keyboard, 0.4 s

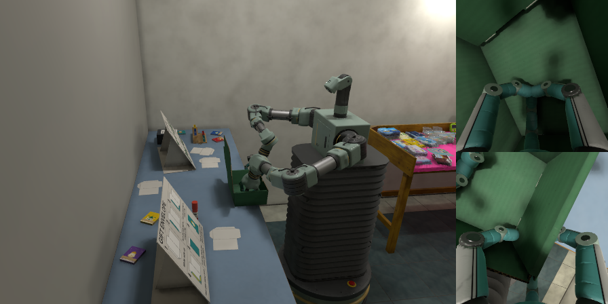R 139 874 1658, -36 93 -11, -10 8 99, 42, tips 0 -31 137, 23 13 136, -24 15 136. L 90 892 1510, -25 92 31, 96 18 23, 0, tips 0 5 132, 5 -4 132, -5 -4 132. Base. Camera 896, 0 40 92, 100 0 0

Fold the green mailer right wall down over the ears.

R> x29 thumb 0 9 -6 index -8 -5 -7 middle 8 -5 -8 L> z8
